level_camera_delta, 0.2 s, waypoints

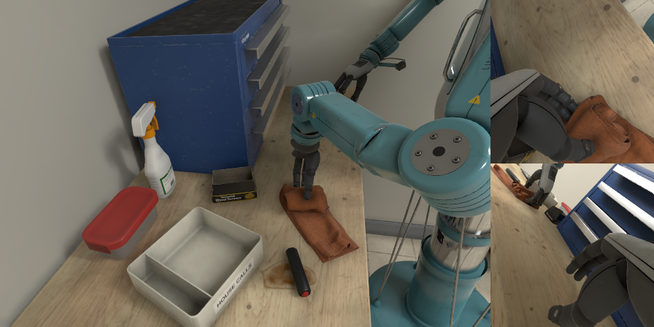R 275 451 942, -33 92 -20, -78 -39 -49, 51, tips 15 14 124, 21 79 125, 4 79 125. L 91 479 562, -11 89 -44, 5 -44 -90, 41, tips 15 -18 125, 21 -74 126, 4 -74 125. Base. Camera 512, -5 57 82, 100 9 0

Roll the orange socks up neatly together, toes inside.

R500500500t500499500i500500501m500500500 L501500496487500499490t500494500i500505500m500505500 B500500500
